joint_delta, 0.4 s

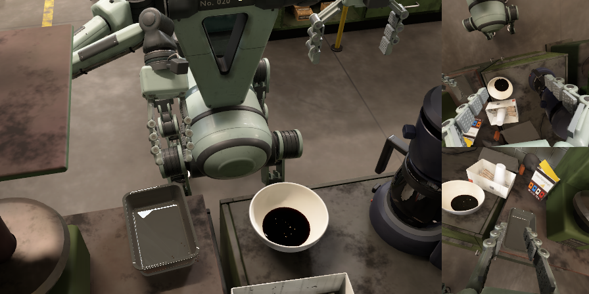R joints 75 53 -51 136 -129 102 58, 545 -188 156, 77 -2 -64, 7 -99 13, 40. L joints 134 27 -101 73 126 -110 49, 530 130 319, 0 0 -100, 0 100 0, 116. Torso joints 233. Camera 1119 -208 784, -67 13 -73, 19 98 0

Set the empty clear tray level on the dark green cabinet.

R522493514493525518494500
